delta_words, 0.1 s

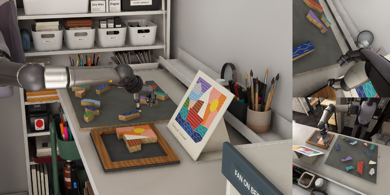R -4 594 1647, 10 98 15, 66 -18 73, 41, tips 13 13 105, 20 66 105, 5 66 105, -9 33 56. Base. Camera 675, 0 32 95, 100 0 0

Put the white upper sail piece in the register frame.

R right 15 up 1 away 84 tipnear 1 cw 4 tipleft 1 close 1t500500500i500499500m500501500r500500500 B500500500
